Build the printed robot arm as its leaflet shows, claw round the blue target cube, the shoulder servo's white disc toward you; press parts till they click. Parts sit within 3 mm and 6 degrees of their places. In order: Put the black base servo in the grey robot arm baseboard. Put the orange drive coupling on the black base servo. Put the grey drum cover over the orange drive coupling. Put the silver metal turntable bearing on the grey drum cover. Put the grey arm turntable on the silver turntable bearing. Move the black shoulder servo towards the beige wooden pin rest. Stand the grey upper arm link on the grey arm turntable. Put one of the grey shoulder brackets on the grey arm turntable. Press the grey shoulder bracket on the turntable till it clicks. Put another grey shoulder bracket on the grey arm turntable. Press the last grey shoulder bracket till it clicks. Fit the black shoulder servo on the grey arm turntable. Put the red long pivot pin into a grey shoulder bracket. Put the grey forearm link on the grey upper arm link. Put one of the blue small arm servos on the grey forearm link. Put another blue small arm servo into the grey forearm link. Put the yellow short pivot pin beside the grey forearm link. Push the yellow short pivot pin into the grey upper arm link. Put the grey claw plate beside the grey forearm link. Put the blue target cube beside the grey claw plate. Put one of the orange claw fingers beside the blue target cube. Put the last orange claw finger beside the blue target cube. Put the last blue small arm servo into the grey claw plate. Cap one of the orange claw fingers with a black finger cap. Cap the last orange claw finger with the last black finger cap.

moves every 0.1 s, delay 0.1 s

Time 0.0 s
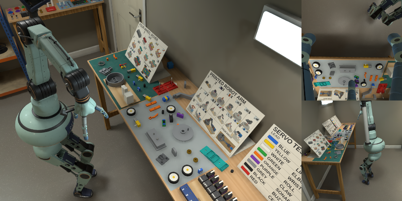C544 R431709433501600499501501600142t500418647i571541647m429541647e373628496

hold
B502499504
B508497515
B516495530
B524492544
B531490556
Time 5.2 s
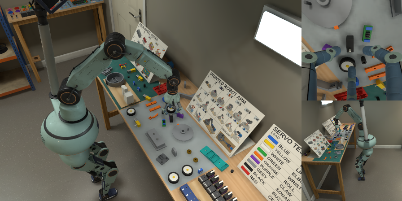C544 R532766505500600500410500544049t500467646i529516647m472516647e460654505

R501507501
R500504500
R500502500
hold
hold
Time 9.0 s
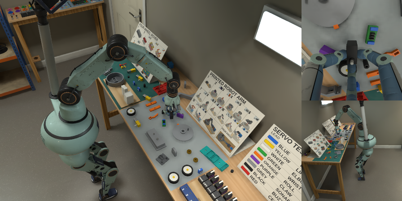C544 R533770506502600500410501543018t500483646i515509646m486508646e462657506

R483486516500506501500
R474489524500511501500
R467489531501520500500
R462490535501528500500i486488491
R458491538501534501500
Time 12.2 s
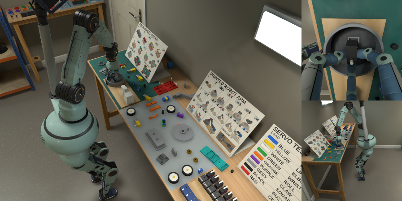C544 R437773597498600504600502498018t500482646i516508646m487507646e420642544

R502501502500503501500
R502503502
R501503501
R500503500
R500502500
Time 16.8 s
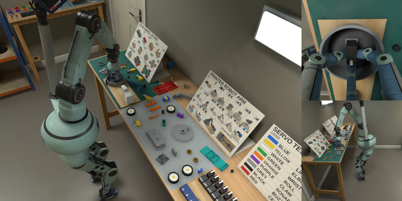C544 R438776598496600504600504496018t500482646i515508646m486507646e422644546

hold
R499502501498499498500
R499503502496499496500
R499504502496499497500
R500504501
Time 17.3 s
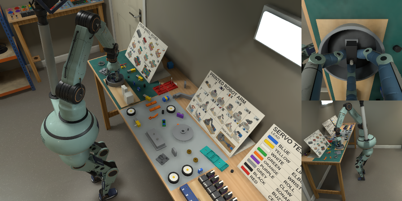C544 R437776598499600500600501497018t500482646i516508646m486507646e422644548

hold
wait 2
Rt501507497i494493496m504498498
Rt500499500i499500500m501500500
Rt500498500i502501500m498501500
Rt500496500i504502500m496502500
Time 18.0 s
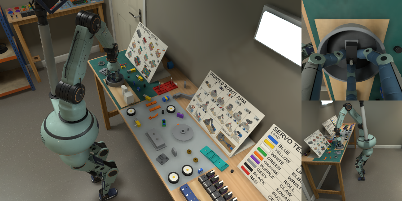C544 R437777598499600499600501497019t500482646i516509646m486507646e422645549

hold
R499498500
R500494500i501500500m497502500
R500488500i500501500m498502500
R500479500i501501500m498502500
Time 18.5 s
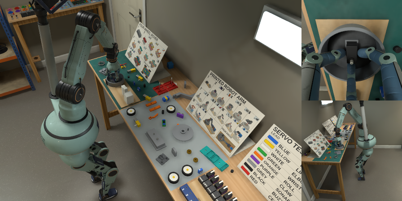C544 R437776598499600499600501497028t500478646i520511646m481509646e421645548

R500474501t500499500
R498477505
R496484511500499500500
R491491524500498500500
R487497537500496500500
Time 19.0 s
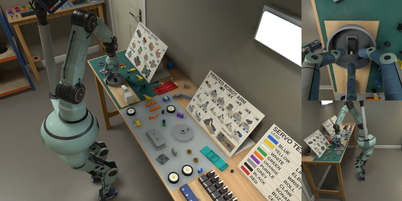C544 R436765601499600500600500498031t500477646i520512646m480511646e418640543

R483501549500495500500
R480503556501494500500
R479504559501493500500
R479504560501492500500
R478504561501492500500
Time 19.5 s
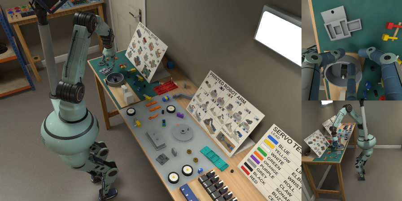C544 R428765627500600499600500508031t500477646i520512646m479511646e415650559

R478504560502493500500
R480505557502494500500
R482506551501494500500
R485509542501495500500
R489512532
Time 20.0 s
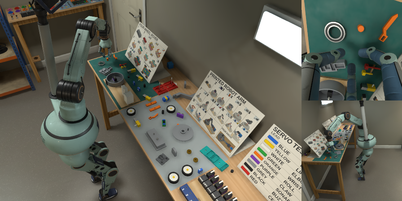C544 R417767658500600500598500520031t500477646i520512646m479511646e409671578

R494512519502499500500
R498510509
R500505503
R500502501
hold
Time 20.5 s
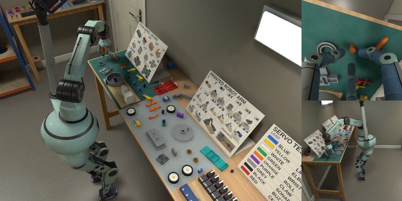C544 R414772667500600501597500523031t500477646i520512646m480511646e407683585

hold
R500505500t500504500i497498500m503499500
R501510500
R501514500t500501500i499500500m501500500
R501514500t500503499i496498499m505497498
R500513500t500500501i499499500m501499500
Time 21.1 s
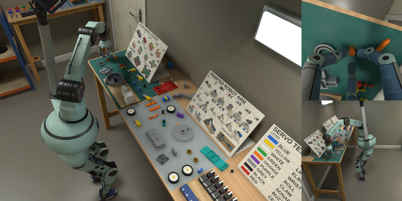C544 R414776668500600501597500523025t500480646i518510646m482511646e407685585

R500511500t500504499i495497498m506497498
R500508500t500508497i490494495m510494495
R500505500t500499500i501501501m499501501
hold
R500501500t500495502i506503503m494504503
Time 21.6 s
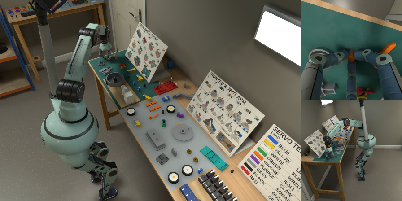C544 R414781668500600501597500523012t500485645i512507644m488507644e407687586

Rt500498501i503501501m497502501
hold
Rt500505500i496498500m504497500
Rm504497500
Rt500505500m504497500
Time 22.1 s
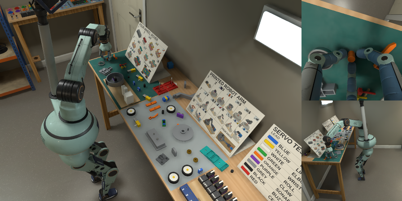C544 R414781668500600501597500523020t500482647i516509646m484509647e407687586

Rt500505500i496498500m505497500
Rt500504500i496498500
Rt500501500i498499500m502499500
Rt500503498i496498497m505498497
Rt500506496i492495495m509495494
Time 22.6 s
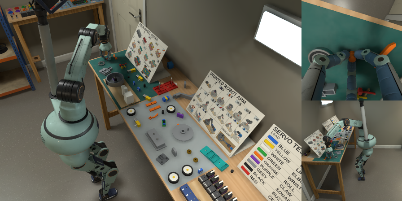C544 R414781668500600501597500523012t500486647i513507647m488507647e407687586

hold
Ri493496496m507496496
hold
hold
R500494500
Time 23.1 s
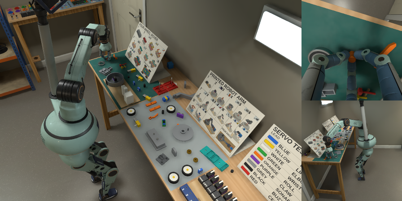C544 R414781668500600501597500523010t500487646i512507646m489506646e407687586

R500487500
R500479500
R500474499
R501476495
R504481488500501500500
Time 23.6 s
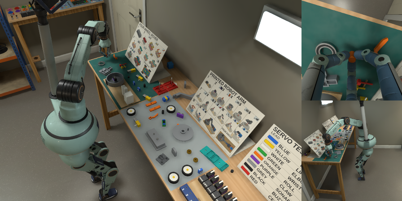C544 R414772667500600502597500523010t500487646i512507646m489506646e407683585

R509487475500503500500
R513491462500504500500
R517493451500505500500
R520493444500506500500
R521494441499507500500
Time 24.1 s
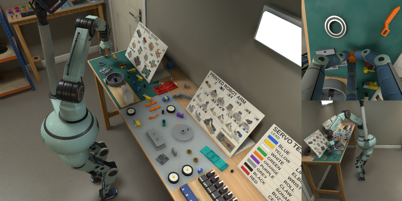C544 R421766649500600503599499516010t500487646i512507646m489506646e411664573

R520495440499508500500
R521495439499508500500
R521494440500507500500
R520496443499507500500
R518498448499506500500
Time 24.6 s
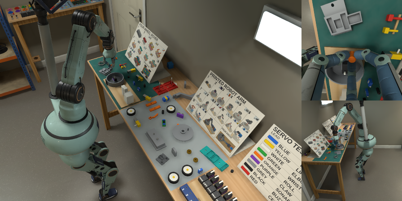C544 R430763619501600504600499504010t500487646i512507646m489506646e416645552

R515502457499504500500
R511506468499502500500
R507509481499501500500
R503509491
R501506497
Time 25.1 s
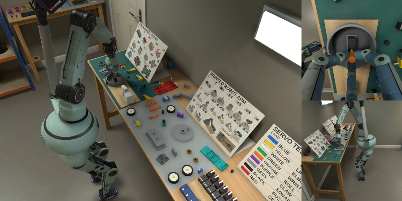C544 R437766598500600503600500497010t500487646i512507646m489506646e418639541

hold
hold
hold
R500502501
R500504501
R500505501
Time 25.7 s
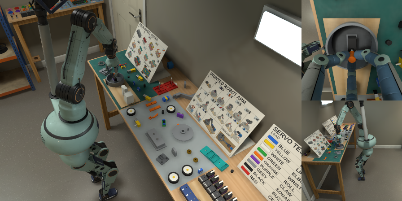C544 R437767598501600503600499497010t500487646i512507646m489506646e419639541

R500504500
R500504500
R500504500
Rt500505498m506495497
hold
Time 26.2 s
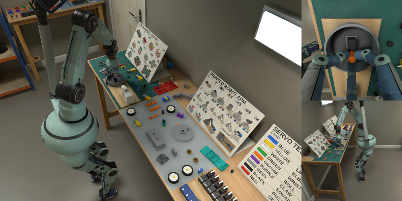C544 R437770598501600503600499497010t500487646i512507646m489506646e419641543

hold
R500501500
R500502500
R500502500
R500502500
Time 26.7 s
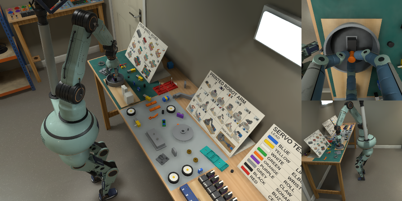C544 R437770598501600503600499497011t500487646i512507646m488506646e419641543

R500502500
hold
Ri494495497m508496496
hold
hold
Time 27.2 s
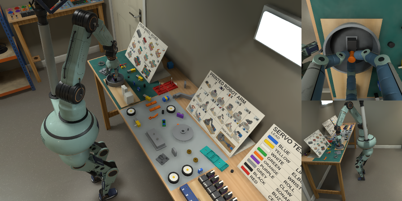C544 R437771598501600503600499497011t500487646i512507646m488506646e420641544

Rt500503498i497498498m504498498
Rt500501500i499500500m499500500
Rt500498500i502501500m498501500
R500499500t500496500i503502500m496502500
Rt500489500i509506500m490506500
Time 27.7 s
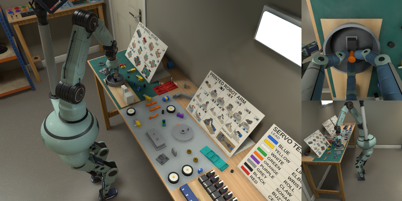C544 R437771598501600503600499497014t500485646i513507646m487507646e420641544

R500499500t500488500i510506500m489507500
R500495500m492505500
R500488500t500496500
R500478500
R501471499
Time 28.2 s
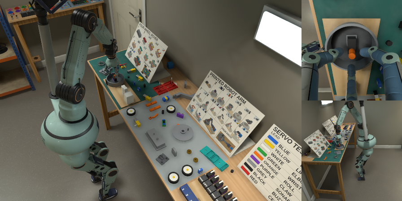C544 R437767598501600503600499497038t500473646i523514646m477513646e419640542

R508472492500502500500
R516478484500504500500
R527486473499507500500
R536494463499511500500
R542500458500516500500
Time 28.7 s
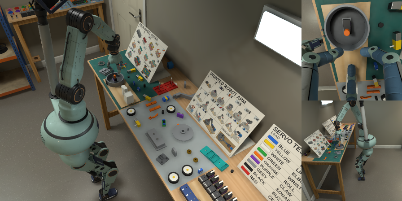C544 R446755589501600503599499489038t500473646i524514646m476513646e417634531

R545503455500520501500
R545505454499522500500
R546506453499522500500
R546506453499522500500
R545506454499522499500
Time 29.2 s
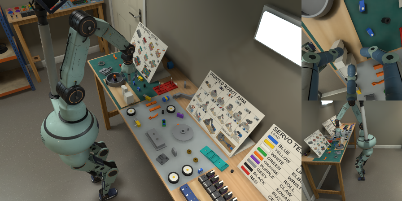C544 R470757564500600503588501453038t500473646i524514646m476513646e422633522

R545506455499522499500
R546506453498522500500
R546506453498522500500
R546506454499522499500
R546506454499522499500
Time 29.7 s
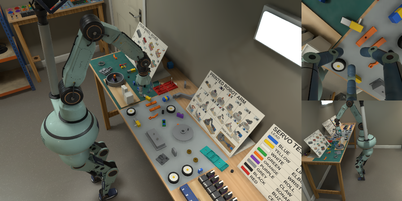C544 R493760538500600502563501422038t500473646i524514646m476513646e433636517

R546507453499522500500
R546507454499521500500
R546507453499522499500
R546506453499522499500
R546506453499522499500
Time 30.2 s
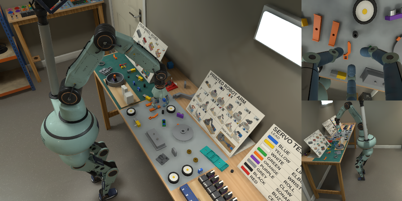C544 R517763512500600502527502404038t500473646i524514646m476513646e448644509

R546507454499522499500
R545507455499521500500
R543507457499517500500
R539508461499513499500
R531511469499508499500
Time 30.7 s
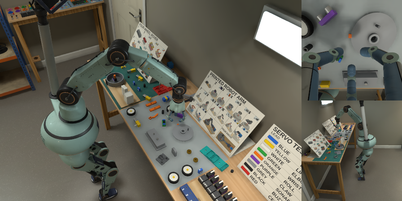C544 R538766490500600501493501400038t500473646i524514646m476513646e464659498

R524513477499504499500
R515513486
R507511493
hold
hold
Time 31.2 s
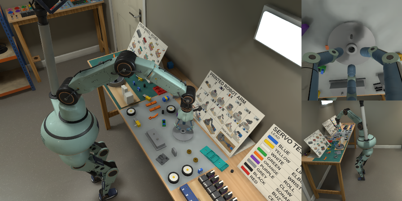C544 R549772478500600500485500401038t500473646i524514646m476513646e472670492

R500500501
hold
R500501500
R500505500
R500509500
R500513501
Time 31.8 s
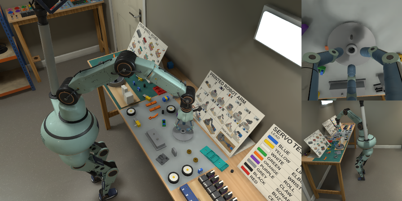C544 R549773478501600500485500401038t500473646i524514646m476513646e473670492

R499515501
R499514500500501500500
R500511500
R500508500
R500505500
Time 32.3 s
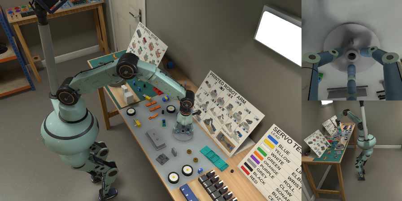C544 R549780479501600500484500401038t500473646i524514646m476513646e475674492

hold
hold
hold
Rt500504500i497498500m504498500
hold
Rt500504500m504498500
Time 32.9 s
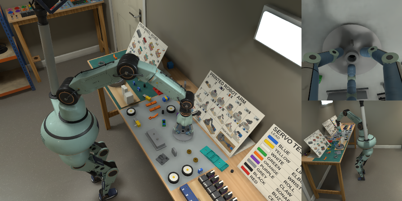C544 R549781479501600500484500401035t500475646i523513646m478512646e475674492

Rt500504500i497498500m504498500
Rt500504500i497498500m504498500
Rt500504500m504498500
R500501500t500501500i500501500m501500500
Rt500504498i496498498m505497497
Rt500507497i491495496m510494495
Rt500510495i488493494m513493493
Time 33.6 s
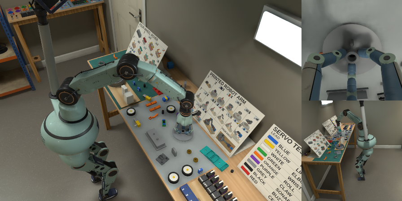C544 R549781479501600500484500401027t500479646i520511646m482510646e475674492

Rt500509496m512493494
R500501500
hold
R500502500
hold
R500501500
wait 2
R500495500
R500489500
R500478500
R499469501
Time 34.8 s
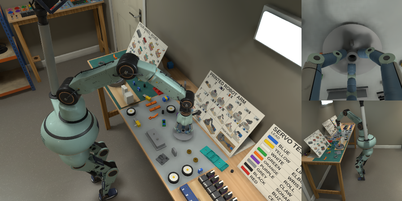C544 R549779479501600500484500401025t500480646i519511646m483510646e474673492

R495468505500499500500
R489472511500497500500
R479477522500494500500
R469482532500491500500
R461487539500486501500
